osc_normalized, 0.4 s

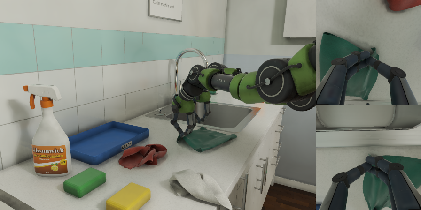R 718 -346 43, 0 0 -100, -100 -8 0, 0, tips 0 -1 141, 12 3 144, -12 3 144. L 702 -145 44, 0 -1 -100, 100 -2 0, 0, tips 0 4 142, 12 -5 144, -12 -7 145. Base. Camera 285 687 381, 52 -82 -24, -84 -54 1

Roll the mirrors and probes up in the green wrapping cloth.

[-0.088, 0.002, 0.000, 0.002, 0.008, 0.000, 1.00, 0.000, 0.000, 0.000, 0.000, 0.000, 0.000, 0.000, 0.000, 0.000, -0.054, -0.005, 0.006, 0.000, 0.000, 0.000, 1.00, 0.000, 0.000, 0.000, 0.000, 0.000, 0.000, 0.000, 0.000, 0.000, 0.000, 0.000, 0.000]
